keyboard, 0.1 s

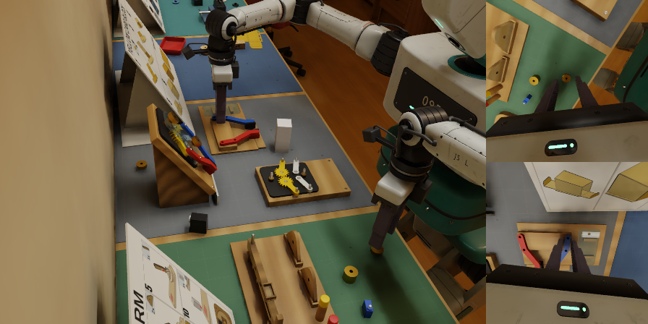R -32 667 1008, 0 100 0, -11 0 99, 21. L 306 645 574, -1 100 0, 66 1 75, 44. Base. Camera 700, 3 64 77, 100 -5 0

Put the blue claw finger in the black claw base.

R> x21
